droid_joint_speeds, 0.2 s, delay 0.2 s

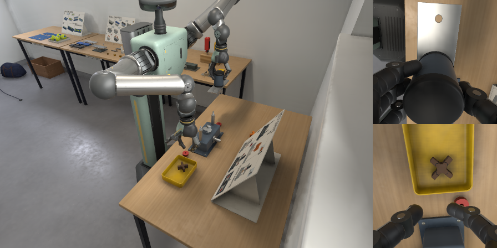R joints 123 68 -123 121 -82 8 -39, 428 -368 926, 0 0 -100, -100 2 0, 26, tips 0 -23 145, 23 100 131, 0 21 146, -23 100 132. L joints 136 27 -104 128 -69 37 13, 372 77 1078, 0 0 -100, 100 0 0, 47, tips 0 32 145, 23 -23 147, 0 -33 147, -23 -22 147. Torso joints 690. Base. Camera 820 -1003 1625, -42 68 -60, 86 51 -3

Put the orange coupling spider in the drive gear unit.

[-0.02, -0.63, 0.16, -0.22, 0.15, 0.31, 0.46, 0.79, 0.000, 0.000, 0.000, 0.000, 0.000, 0.000, 0.000, 0.000, 0.000, 0.000, 0.000, 0.000, -0.01, -0.01, 0.00, 0.00, 0.01, -0.02, 0.01, 0.74, 0.000, 0.000, 0.000, 0.000, 0.000, 0.000, 0.000, 0.000, 0.000, 0.000, 0.000, 0.000, 0.006, 0.000, 0.000, 0.00]
